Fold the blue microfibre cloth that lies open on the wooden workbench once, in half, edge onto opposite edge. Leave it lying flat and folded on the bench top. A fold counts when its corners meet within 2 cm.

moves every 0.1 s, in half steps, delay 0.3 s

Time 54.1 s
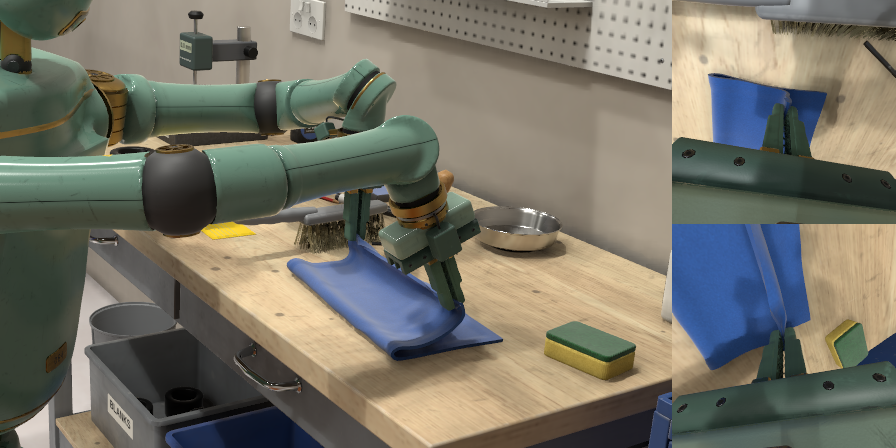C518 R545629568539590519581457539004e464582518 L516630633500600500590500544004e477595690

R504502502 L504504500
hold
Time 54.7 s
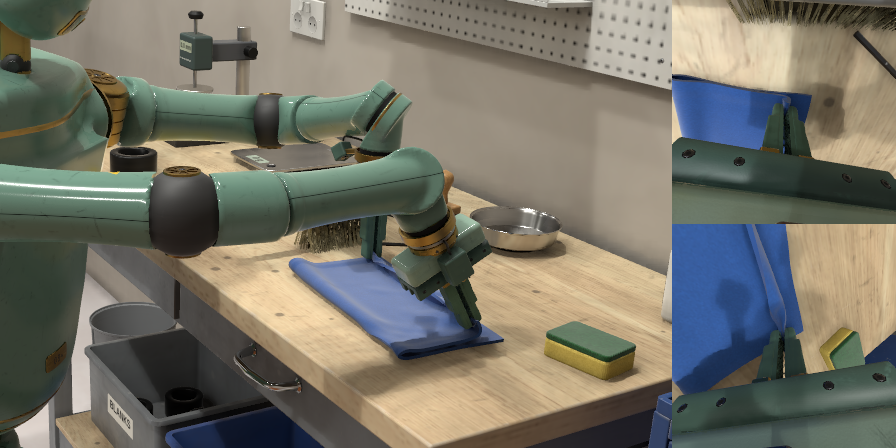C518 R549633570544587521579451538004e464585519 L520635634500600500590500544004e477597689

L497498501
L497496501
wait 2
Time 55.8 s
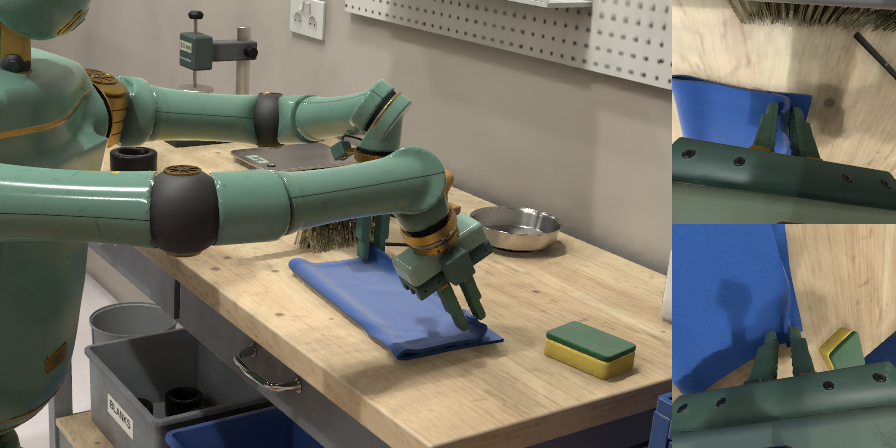C518 R550633570544588521579452538015e464585520 L520635634500600500590500544016e477597689

R525480512505500489517 L529490514500500500510
R531476518507500486500 L536486518
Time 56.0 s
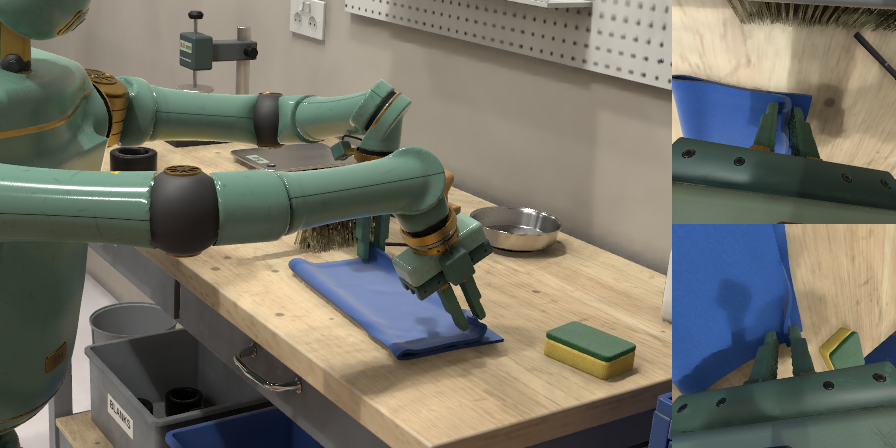C518 R550633571544587522578451538017e464585520 L520635635500600500590500544024e477597689

R531466518506500483513 L536476518499502497514
R529452514506500483500 L532462516
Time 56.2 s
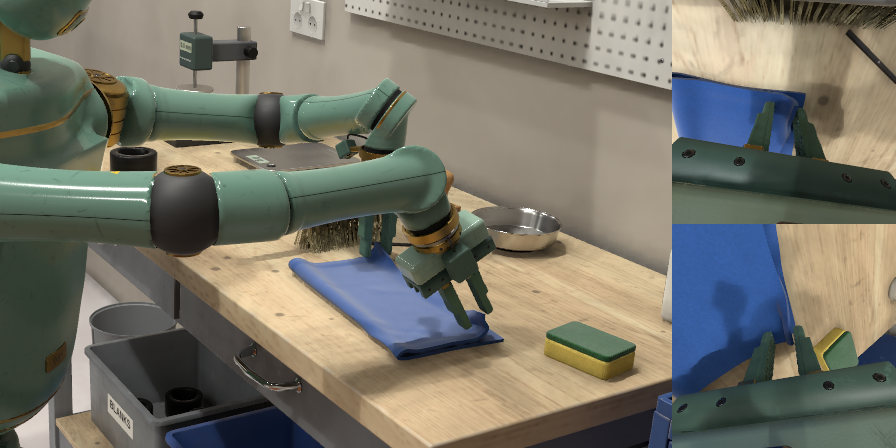C518 R553631572547585523577447537034e464585521 L523634636499600500590501544034e478597688

R514432507506500487532 L520440510500500500532
R490412497504500493500e495466473 L504414502
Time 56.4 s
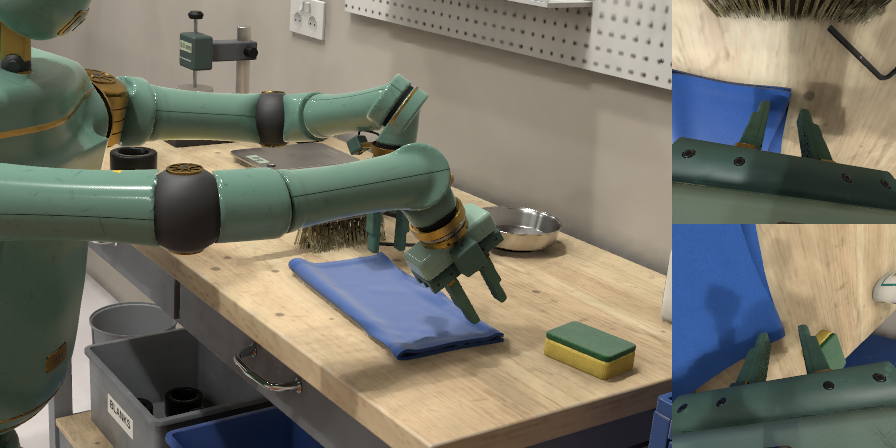C518 R556628574552581525573442535047e465585524 L528632638500600500590500543048e478596687

R473402487502500496532 L491400496501500498532
R469406485 L487402496e497412496
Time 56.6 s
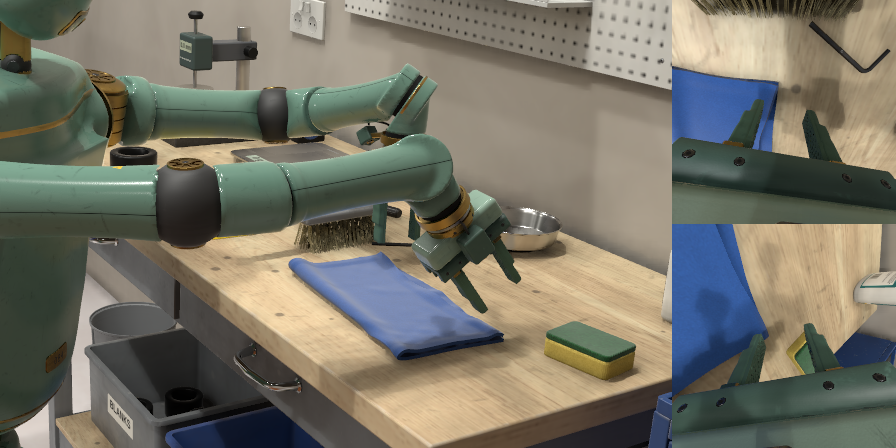C518 R558621575556578527570438534077e464582524 L530626639499600499590501543078e480592686

R476430490 L490428497e491424500
R488468497 L496466500
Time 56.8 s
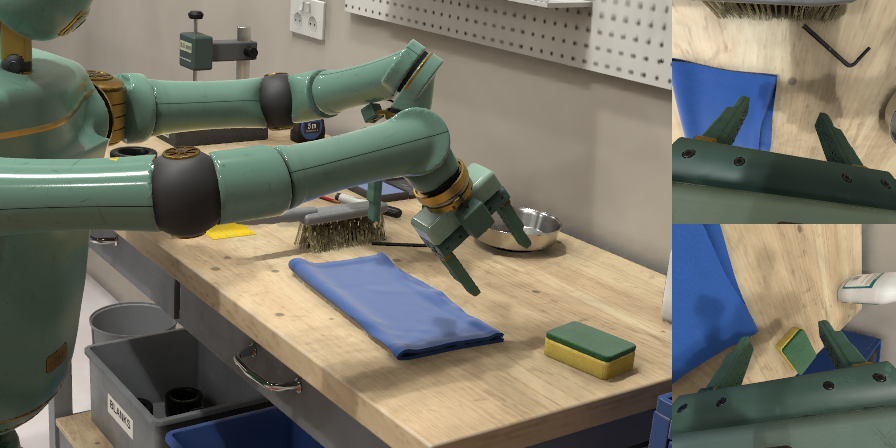C518 R556610573558577528569436534109e464578519 L530615639500600500590500543109e480585685

hold
L500502500502500501500
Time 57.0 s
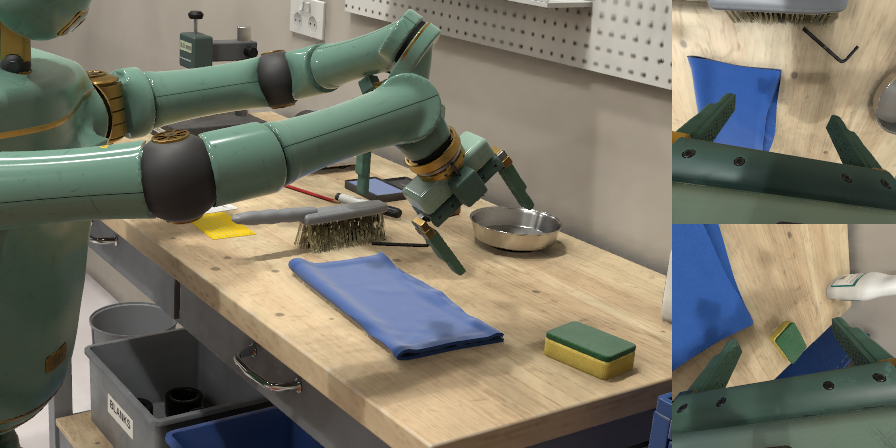C518 R553602572558577528569436534109e463573517 L529606639500600500590500543110e479576685

R497498501
hold
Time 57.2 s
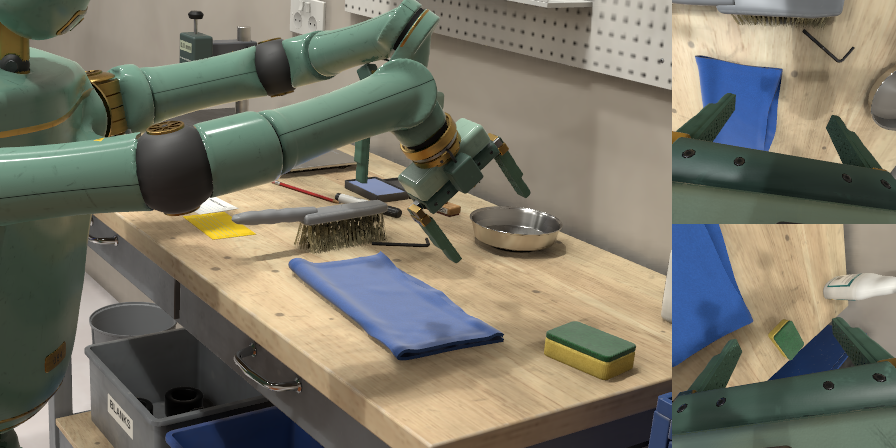C518 R553602572557577528569436534109e462573517 L529606639500600500590500543110e479575685

hold
hold
